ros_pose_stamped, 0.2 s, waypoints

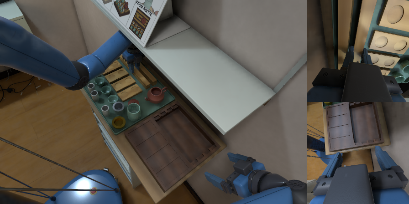R 595 -60 165, -23 60 -76, 93 35 0, 94. L 447 527 39, 0 -1 -100, -94 -35 0, 24. Base. Camera 314 -169 778, 19 53 -83, 96 -27 5
right_pose: {position: {x: 0.5954, y: -0.0599, z: 0.1646}, orientation: {x: -0.533, y: -0.774, z: -0.197, w: 0.281}}
right_gripper: {position: 0.0940}
left_pose: {position: {x: 0.4469, y: 0.5271, z: 0.0386}, orientation: {x: 0.823, y: -0.568, z: 0.003, w: 0.002}}
left_gripper: {position: 0.0237}
base: {forward: 0.0000, left: 0.0000, turn_left: 0.000}

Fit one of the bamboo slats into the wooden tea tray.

left_pose: {position: {x: 0.4468, y: 0.5267, z: 0.0386}, orientation: {x: 0.823, y: -0.568, z: 0.003, w: 0.001}}
left_gripper: {position: 0.0187}
